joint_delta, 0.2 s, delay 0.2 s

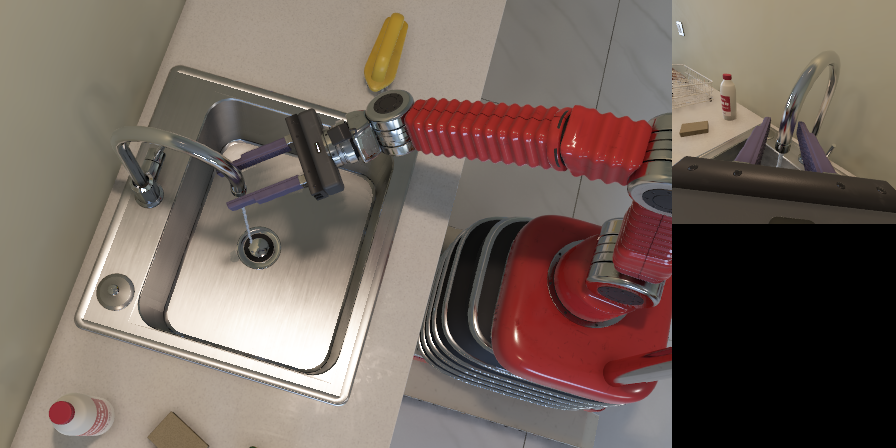R joints 5 9 114 108 41 -126, 696 109 1149, 79 55 -25, 57 -82 2, 46. Camera 488 439 2299, 3 -27 -96, -96 -28 5

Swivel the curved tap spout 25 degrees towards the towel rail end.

R500500500500500500470
